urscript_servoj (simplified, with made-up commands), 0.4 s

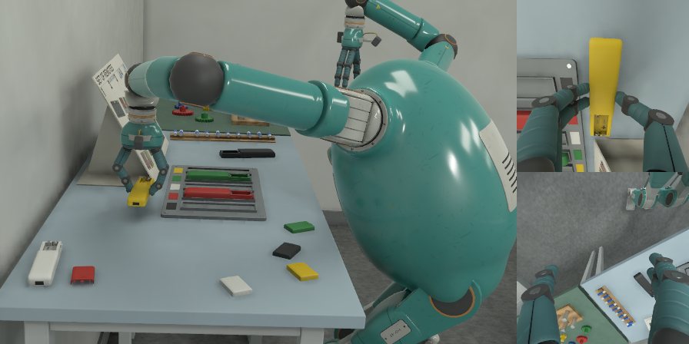R joints -40 94 104 121 -60 115 126, 283 -420 230, 0 0 -100, 0 100 0, 126, tips 0 -75 146, 12 74 147, -12 74 147. L joints 123 87 -95 106 -78 79 70, 507 311 55, 0 0 -100, 90 44 0, 33, tips 0 25 145, 12 -25 146, -12 -25 146. Torso joints 357. Base. Camera -308 1510 537, 39 -87 -29, -90 -42 6
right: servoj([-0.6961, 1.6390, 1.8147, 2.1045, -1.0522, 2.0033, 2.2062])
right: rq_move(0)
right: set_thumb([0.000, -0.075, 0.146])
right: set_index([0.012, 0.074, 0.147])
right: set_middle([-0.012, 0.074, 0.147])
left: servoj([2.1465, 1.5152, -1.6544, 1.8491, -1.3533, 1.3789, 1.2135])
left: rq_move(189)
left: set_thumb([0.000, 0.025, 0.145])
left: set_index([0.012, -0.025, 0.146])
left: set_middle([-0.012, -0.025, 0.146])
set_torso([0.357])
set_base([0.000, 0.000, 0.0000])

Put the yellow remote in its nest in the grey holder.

right: servoj([-0.6981, 1.6366, 1.8097, 2.1077, -1.0546, 1.9985, 2.2042])
left: servoj([2.2092, 1.3138, -1.5837, 1.8810, -1.3219, 1.4299, 0.9750])
left: rq_move(219)
left: set_thumb([0.000, 0.009, 0.140])
left: set_index([0.012, -0.012, 0.143])
left: set_middle([-0.012, -0.012, 0.142])
set_torso([0.359])
set_base([0.000, 0.000, 0.0004])
